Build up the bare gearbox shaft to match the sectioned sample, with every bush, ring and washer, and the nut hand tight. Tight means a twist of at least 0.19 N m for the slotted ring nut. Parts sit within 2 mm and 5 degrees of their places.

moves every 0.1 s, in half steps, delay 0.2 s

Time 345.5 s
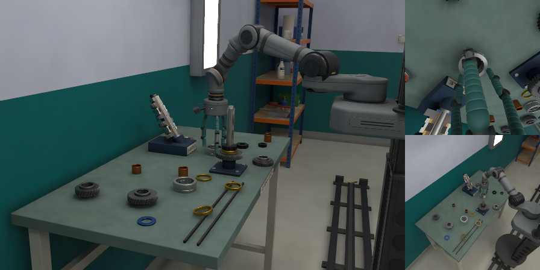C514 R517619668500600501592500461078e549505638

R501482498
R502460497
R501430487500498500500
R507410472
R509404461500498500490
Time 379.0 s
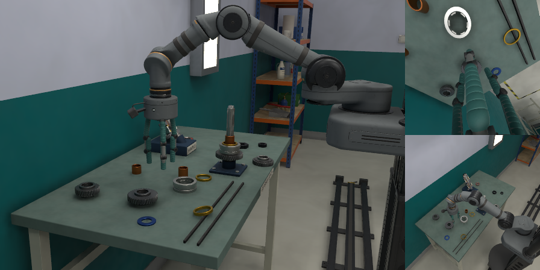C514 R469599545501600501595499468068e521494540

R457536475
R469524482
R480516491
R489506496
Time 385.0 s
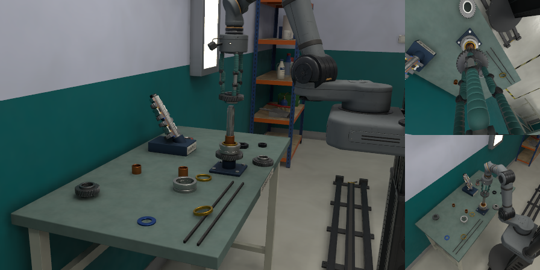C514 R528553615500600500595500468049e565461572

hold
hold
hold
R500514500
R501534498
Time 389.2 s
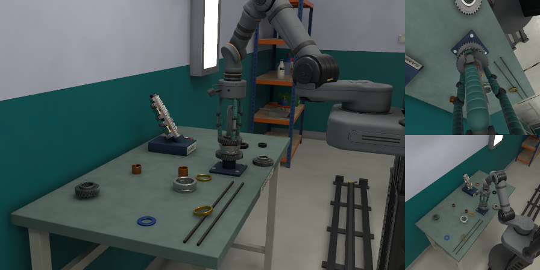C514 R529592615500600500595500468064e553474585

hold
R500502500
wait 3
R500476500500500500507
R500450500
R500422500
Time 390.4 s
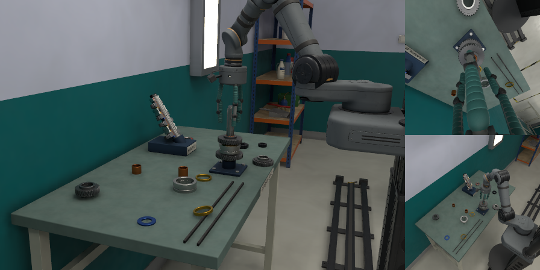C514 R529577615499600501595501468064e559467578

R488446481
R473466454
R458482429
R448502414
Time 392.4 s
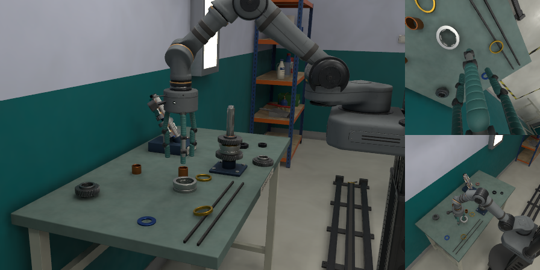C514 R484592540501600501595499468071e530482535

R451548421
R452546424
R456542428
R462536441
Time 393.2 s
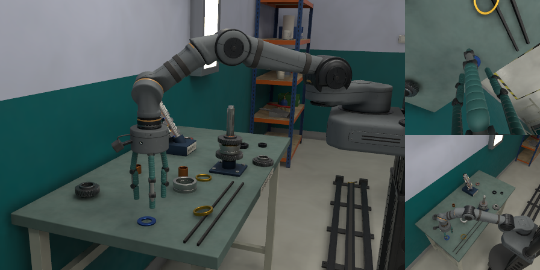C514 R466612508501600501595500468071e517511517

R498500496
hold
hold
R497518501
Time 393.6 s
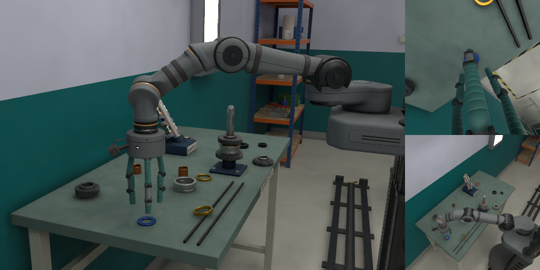C514 R464613505500600500595500468071e517514516

R497536501
R498546499
R497542498
R498532499
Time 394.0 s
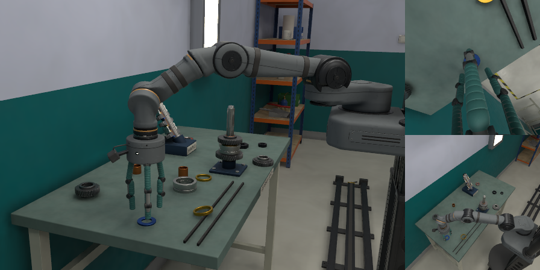C514 R464618505500600500595500468071e516518516

R500520500
hold
R500502500
hold
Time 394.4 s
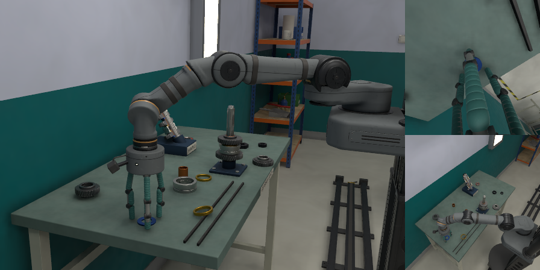C514 R464624505500600500595500468071e515524516

R500502500500500500473
hold
R500500500
hold
hold
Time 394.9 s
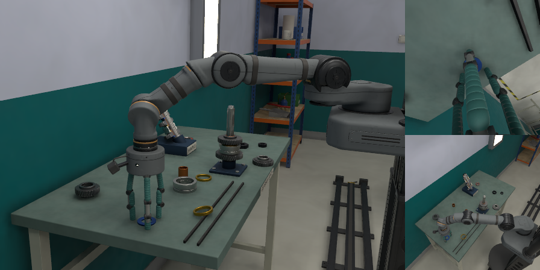C514 R464625505500600500595500468064e515524516

hold
hold
hold
R500500500500500500490
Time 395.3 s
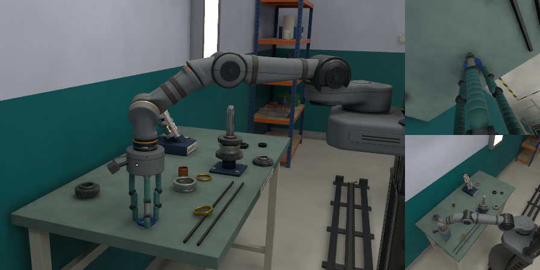C514 R464625505500600500595500468050e515524516

hold
hold
hold
hold
R501482503
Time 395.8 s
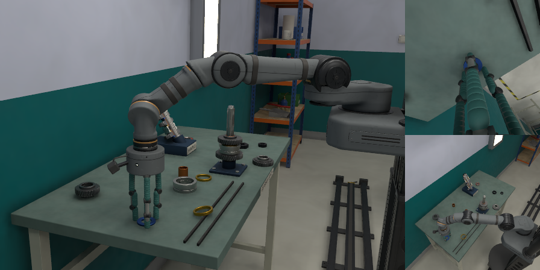C514 R464625505500600500595500468049e515524516

R503462506
R516446525
R529440549
R540438567
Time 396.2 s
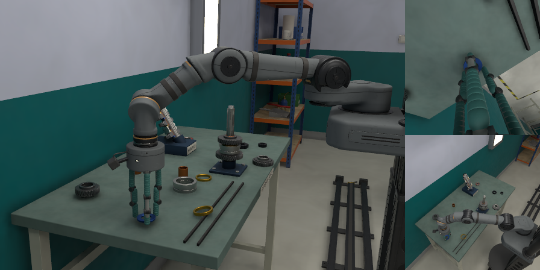C514 R464621505499600500595501468049e516519516

R547440575
R551446580
R551450583
R550450585
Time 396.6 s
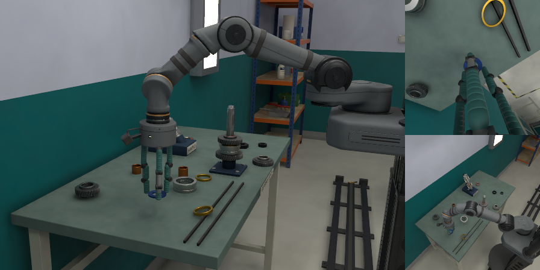C514 R472608519498600500595501468049e520499523

R549450586e537450544
R549450586e540454544
R551450583
R550450585
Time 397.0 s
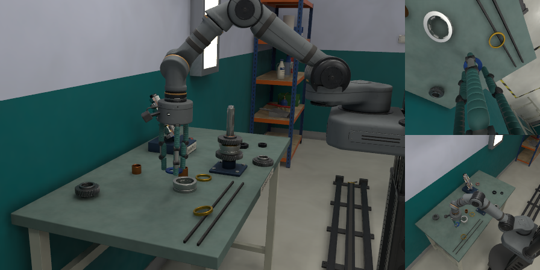C514 R482597537499600500595501468049e529485534

R549452586
R549450586
R550450585
R550450585
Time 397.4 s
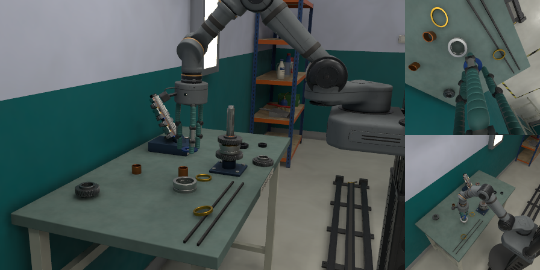C514 R493586555499600500595501468049e539474544

R550450585
R550450585
R549450586
R549448586
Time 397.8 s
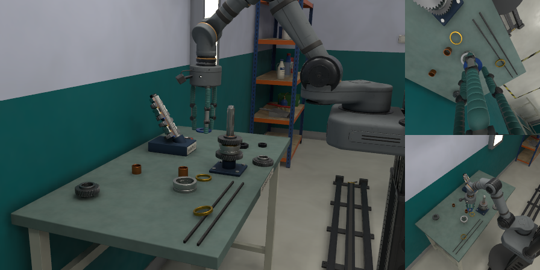C514 R504574574499600500595501468049e549467553

R548448585
R548452585
R549458584
R546470577
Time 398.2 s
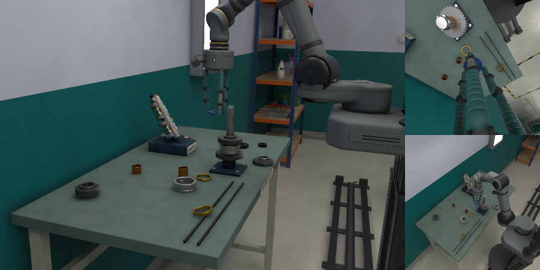C514 R515563592499600500595501468049e558462561

R540486567
R534504554
R524518542
R514522524
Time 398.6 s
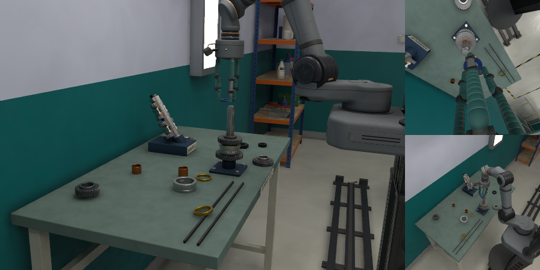C514 R525556609500600500595500468049e564461570

R506520510
hold
R499502497
hold
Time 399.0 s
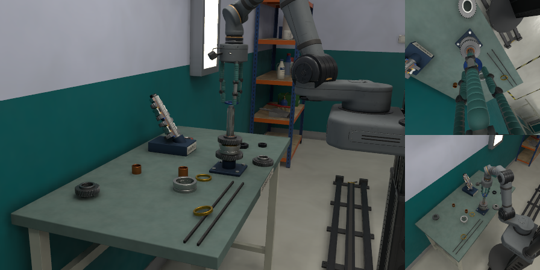C514 R529561615500600500595500468049e564462574

hold
R496508500502500489500
R491516499503500479500
R491518499505500484500
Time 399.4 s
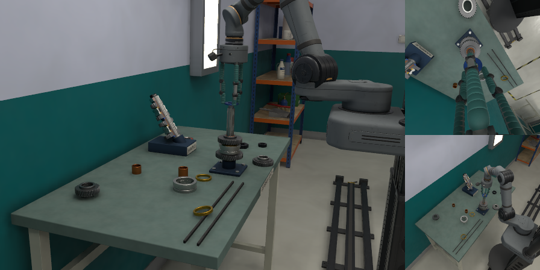C514 R529561615500600500595500468049e563462574

R496514500503500495500
R501506498
R503502499
R503502502
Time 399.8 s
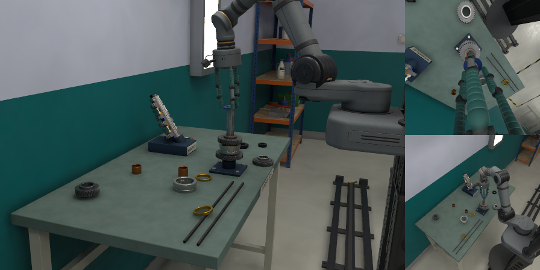C514 R527564615510599502594491468049e557465575

R504502500
R506500501
R504500500
R504504500498500503500
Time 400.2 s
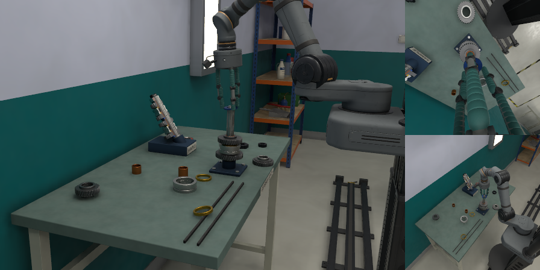C514 R528565615510599502594491468049e558465575

R502506501498500508500
R502504501499500506500
hold
hold
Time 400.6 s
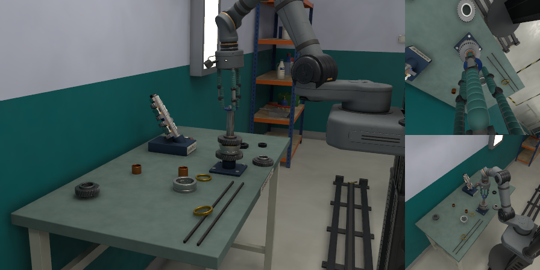C514 R528566615506600501595495468049e559465575

R500504500499500506500
R500508500497500512500
R501524498
R498544499
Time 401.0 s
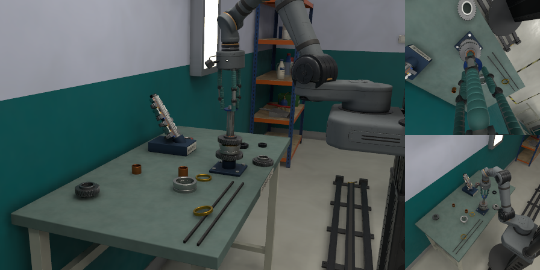C514 R528566615504600501595497469049e560464575

R498566499
R500578500
R500572500
R500558500
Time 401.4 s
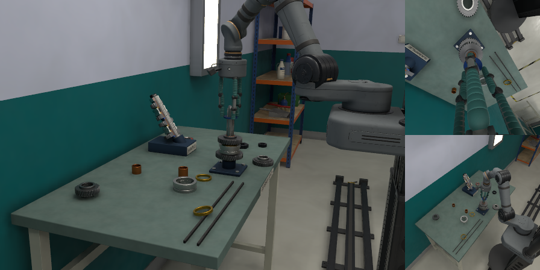C514 R528576615501600500595499468049e558467579

R500540500
R501526498502500501516
hold
R500502500
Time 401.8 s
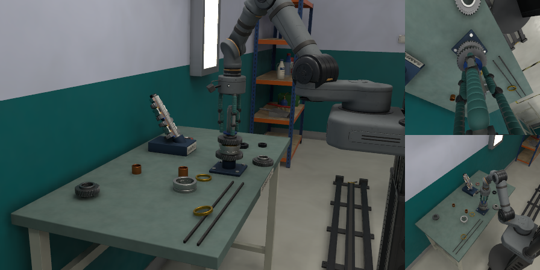C514 R528589615500600500595500468049e554472584

hold
hold
hold
hold
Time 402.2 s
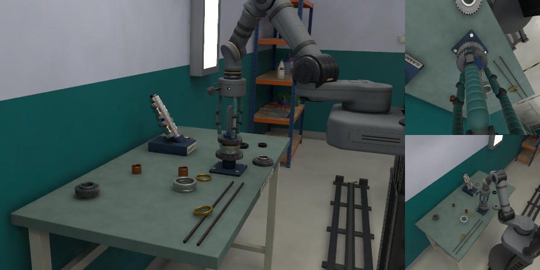C514 R528590615500600501595500468065e553473584

hold
R500478500
R500452500499500502500
R500426500501500503500
R500408500502502504500
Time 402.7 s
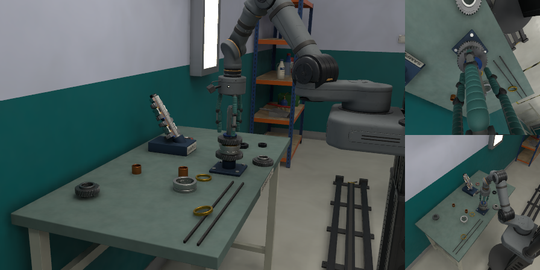C514 R528587615500600501595501468065e554472583

R500406500501502505500
R497416501500502507460
R487434499502502508460
R468450495504504509460
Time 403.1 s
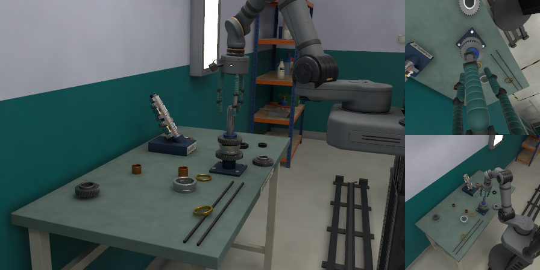C514 R528568615495600503594505467065e562464575

R436470491504504509461
R409490489504502509500
R399514488505502512500
R398534489506504513500
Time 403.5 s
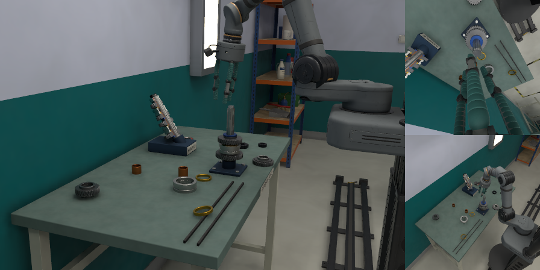C514 R518558614488599506593513465039e565461570

R400546489506504513500
R405554489505502512500
R407562490505502515500
R411566490505504515500
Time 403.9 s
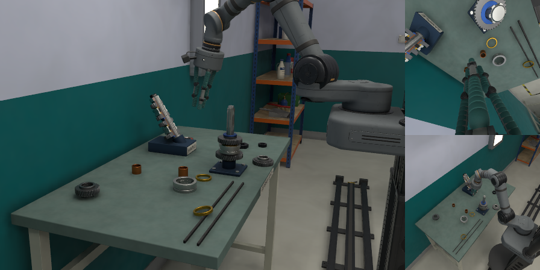C514 R496566611481598510591521464021e553467571

R414568489505504515500
R413568491505502515500
R413568491505502515500
R413568491505504515500
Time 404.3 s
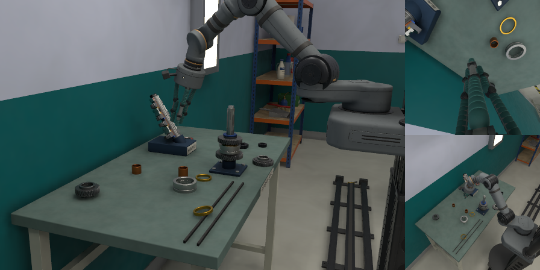C514 R477581609473595513588530462021e540477572

R414568489506504513500
R415568490506502513500
R417566491505502515500
R425560494505502512500
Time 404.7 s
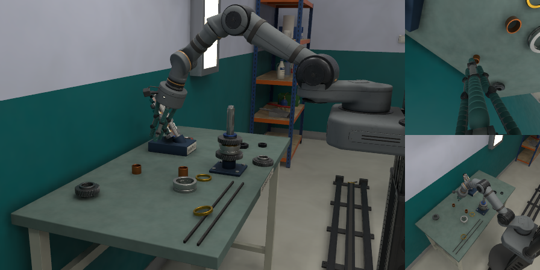C514 R458595607466592517584538461021e528492572

R439550495504502509500
R453538498504502509500
R466526499
R479516500
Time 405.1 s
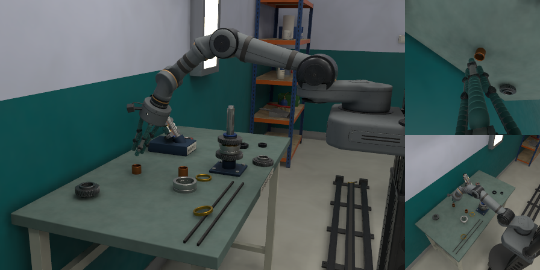C514 R443608605460589520580545461021e519509570

hold
R497502501
hold
hold
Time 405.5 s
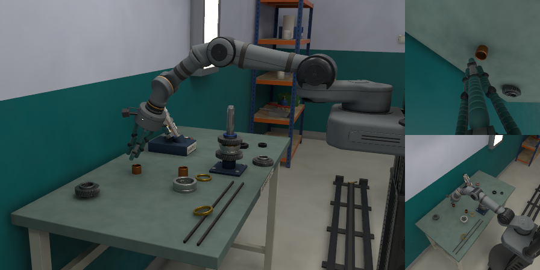C514 R439610605458588521579547461021e517515570

R493516505
R486532508
R482540511
R482536508
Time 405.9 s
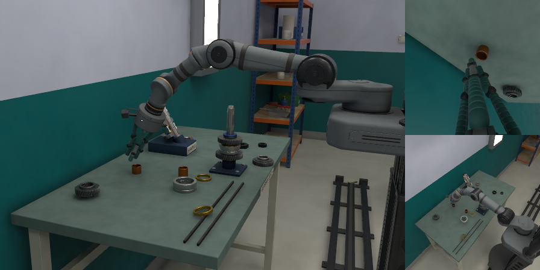C514 R438613605458588521579547461021e517517570

R485526505
R492516502
R504508498
R514502492498500499500
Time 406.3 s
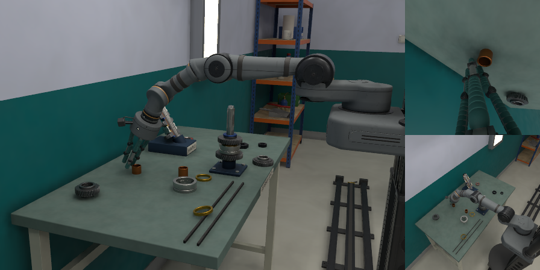C514 R435619607458589521579547461021e516528572

R527498485497500494500
R538500483494500490500
R549502475492500486500
R560504472492500482500
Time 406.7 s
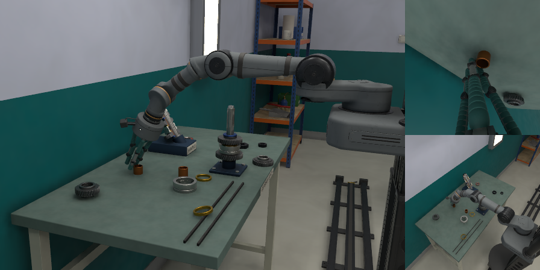C514 R439620604461590519581544460021e516525572

R561504470490500481500
R557502473492500482500
R548502477493500484500
R540502479494500487500
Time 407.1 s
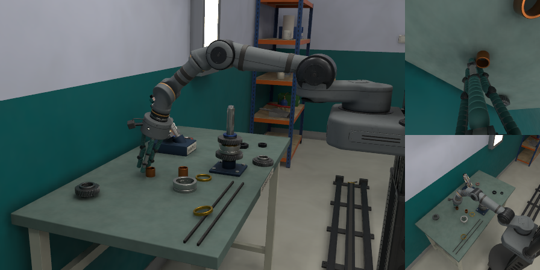C514 R451620599472595514585531458021e517518571

R529502486494500490500
R516500493497500494500
R505492499
R500482500499500497532
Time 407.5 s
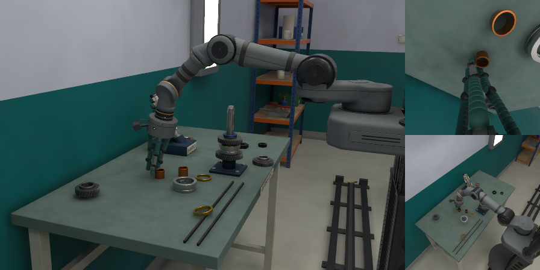C514 R459621595480597510588522457021e518514570

R506470497497500494500
R516464493494500487500
R525470489492500482500
R529480486490500481500
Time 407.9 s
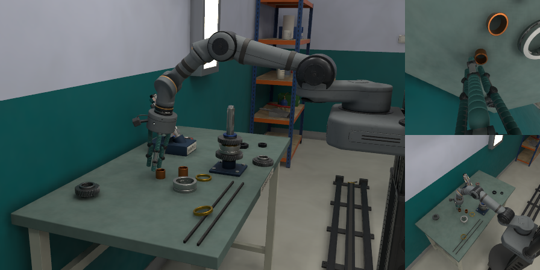C514 R460616594484598508588518457031e518511570

R523490488490500481500
R516496493493500484500
R509500496496500491500
hold
